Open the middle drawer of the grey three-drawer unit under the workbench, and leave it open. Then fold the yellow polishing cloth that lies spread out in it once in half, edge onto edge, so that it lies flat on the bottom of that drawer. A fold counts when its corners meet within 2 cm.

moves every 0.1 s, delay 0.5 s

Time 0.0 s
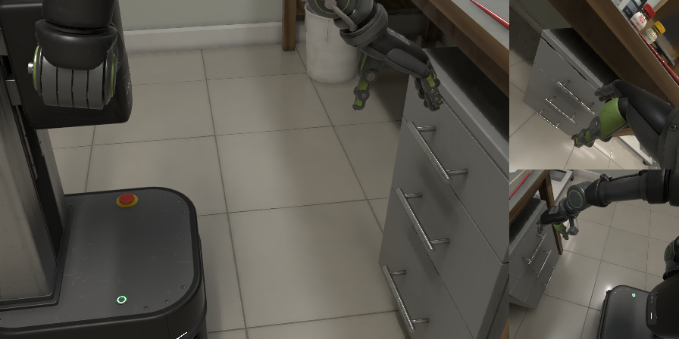C536 R552609442500600500599500514083t516498613i525600610m507602614r489602610l471598591e458530437

hold
R499507499500500499500t500503500i500499500m500499500r500498501l500499501
R497519496500500496500t500513502i500495502m500497501r500497501l501496502
R495534493501500493500t500505500i500496501m500495500r500496501l501497502
R494545491502500491500t500503500m500495500r500496501
R494553490502500490500t500504499i500494502m500491500r500494500l500498501
R494555491501499488500t500501500i500494502m500496500r500494500l500496502
R496554494501500486500t500506500i500494502m500492500r500494500l500496502
R500549499502500483500t500503500i500497501m500496500r500496500l500496502
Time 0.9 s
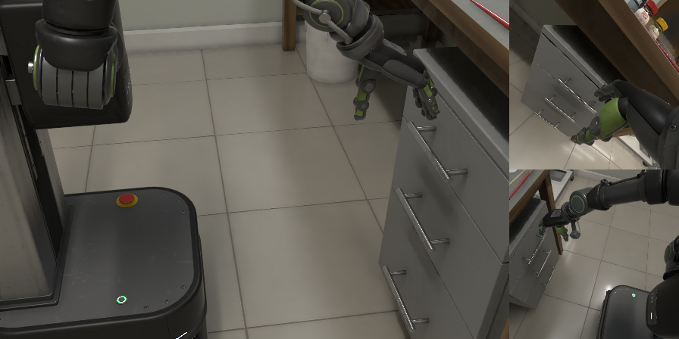C536 R552614441504600500599496514078t516505614i525597611m507600615r489599611l471595592e459530435

R504541505503500481500t500508500i500496501m500496500r500495500l500496502
R506533509503500481500t500507500i500496501m500496500r500496500l500496501
R508526512503500481500t500508500i500495501m500496500r500496500l500496501
R510521515503500481500t500502500i500495501m500495500r500496500
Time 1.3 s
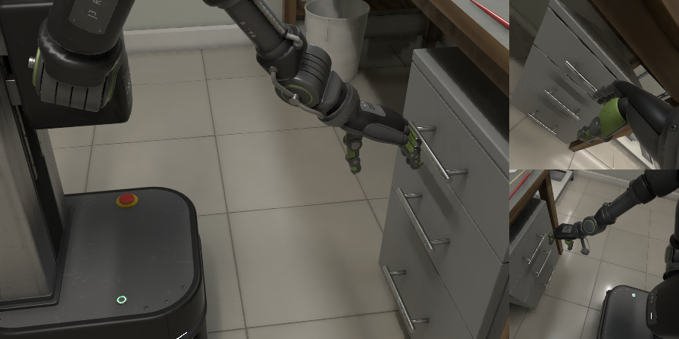C536 R550636437519598503597481515068t516508614i525591612m506593615r489592611l471591594e469536413

R511518516503500482500t500503499i500495500m500495499r500496500l500496502
R511516517503500482500t500504499i500495500m500495499r500496500
R508514514503500485500i500497500m500495500r500495500l501496501
R505510511502500489500t501511498i500495500m500497500
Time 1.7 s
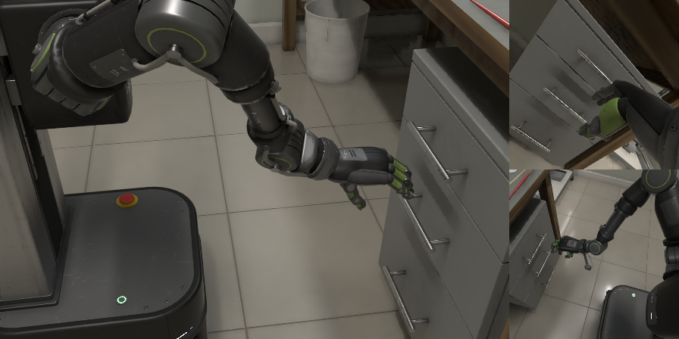C536 R553653440546589506588454513053t516516614i525585613m506586615r489586611l472585596e487561395

R503505506501500494500t500501500i500502500r500498500l500501500
Rt500499500m500499500r500499500l500499500
Rt499497501
hold
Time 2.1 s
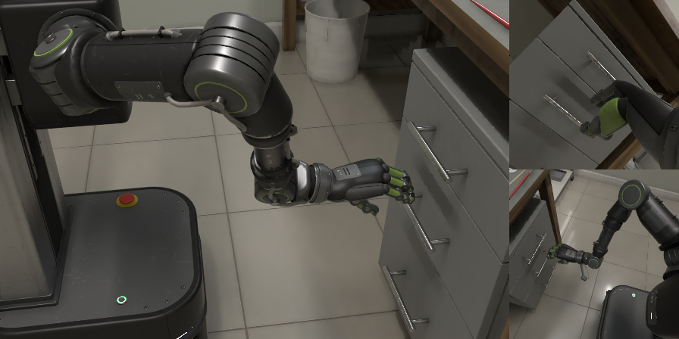C536 R558660446566575510574433511041t516520613i525576614m506580614r489581611l472581598e496577401

Rl500498501
hold
Rl500499500
R499499501l500501500
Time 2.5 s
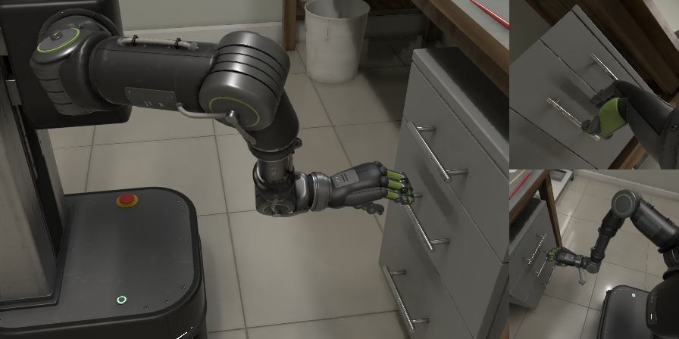C536 R559662448570571510570429510038t516523613i525577614m506578614r489579611l472579598e498581403

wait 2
R501500501i500501500
R507506502
R513513502t500501500i500499500r500499500l500499500
R518518503500499499500i500499500m500499500
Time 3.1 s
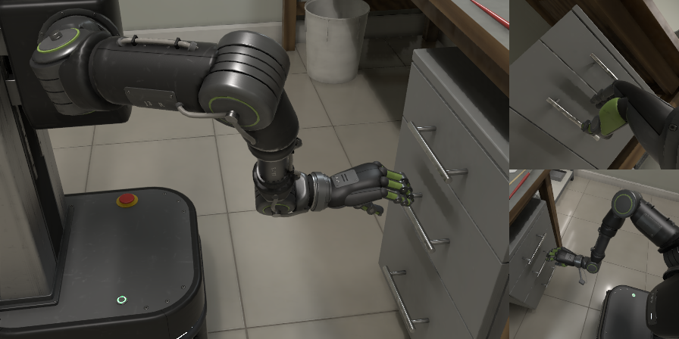C536 R558662448570571510570430510039t516522613i525577614m506578614r489579611l472579598e498581403

R520519504t500502500m500498500r500498500l500499500
R521520504t500505499i500498500m500499500
R520520503t500501500i500499500m500499500l500502500
R517517503l500499500
R513512502499500500500
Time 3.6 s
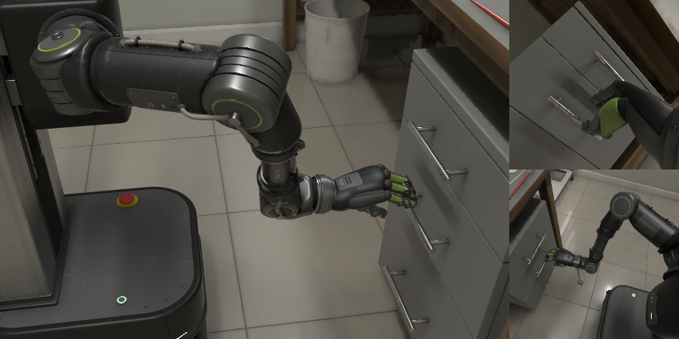C536 R562665448570571510570430510038t516523613i525577614m506578614r489578611l472578598e500585406

R507506501
hold
hold
Rt500503500i500497500m500498500r500497500l500503500
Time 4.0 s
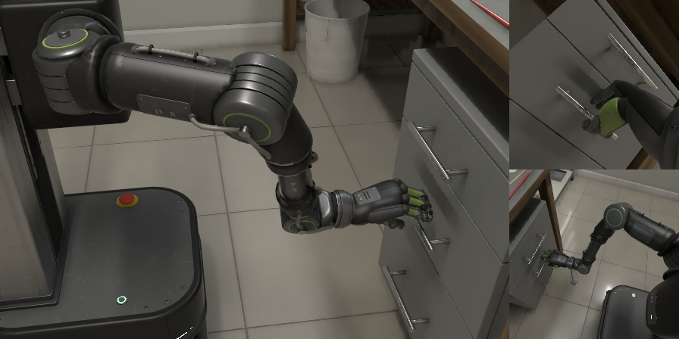C536 R570673450570570511570429511034t516526613i525575614m506577614r489577611l472579598e501591410

R500499500t500505500i500495500m500496500r500495500l500501500
Ri500495500m500496500r500495500
Rt500505500i500495500m500496500r500494500l501498500
Rt500504500i500495499m500496500r500494500
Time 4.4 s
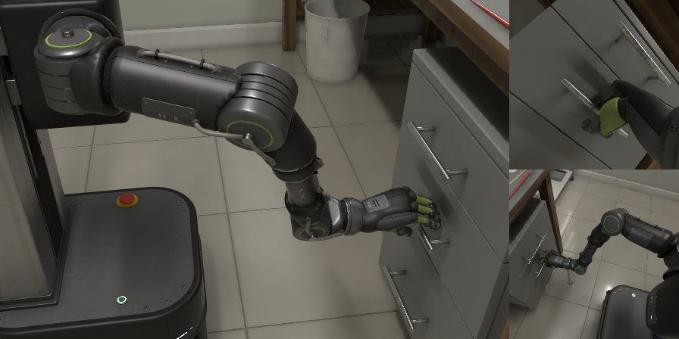C536 R574677450570571511570429511035t516525613i525575614m506576614r489577611l472577598e502595413

Rt500504500m500496500r500494500
Rt500504500m500496500r500494500l500501500
Rt500504500i500502501m500496500r500494500
Rt500505500m500495500r500494500
Rt500505500m500495500r500494500l500499500
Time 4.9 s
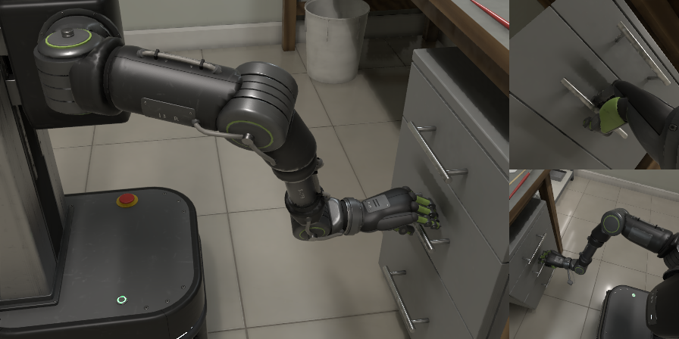C536 R574677450570571511570429511025t516529613i525570614m506572614r489571611l472577598e502595413

Rt500505500i500499500m500495500r500494500
Rt500506500i500498500m500495500r500495500
Rt500505500i500497500m500495500
Rt500505499i500496499m500495500r500498499l500501500
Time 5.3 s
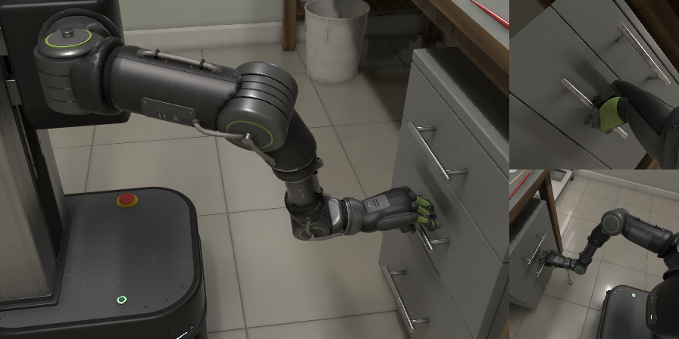C536 R574677450570571511570429511016t516535613i525568613m506566614r489563612l472578598e502595413

Rt500500499i500496500m500495500
Rl500505499
Rt500499500
Rt500499500i500495499
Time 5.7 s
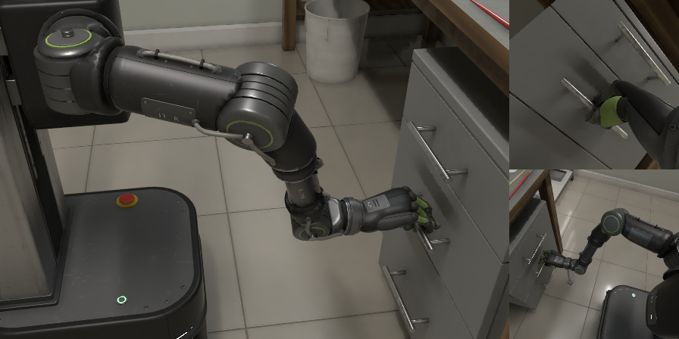C536 R574677450570571511570429511007t516540614i525567613m506560614r489557612l472577598e502595413

Rt501506498m500498499l500503499
Rt503523489i499489497m500494497r500497499
Rt506535479i498483494m499490495r500495498
R500499501t507536475i498481492m499489494r500493497l500503499
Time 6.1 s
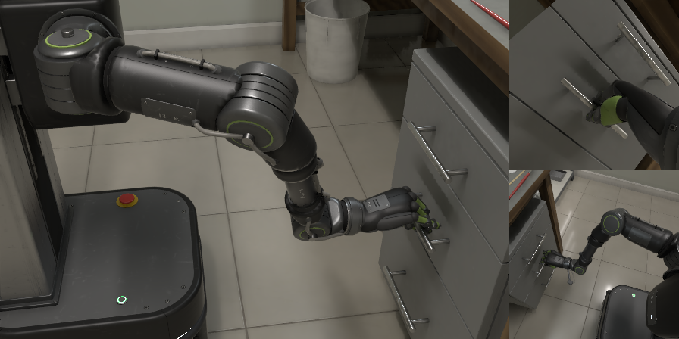C536 R574677450570571511570429511001t516541613i524562613m506555615r489556611l472580598e502595413

Rt507535477i498481492
Rr500495498l500503499
Rl500503499
R499498500l500503499
hold
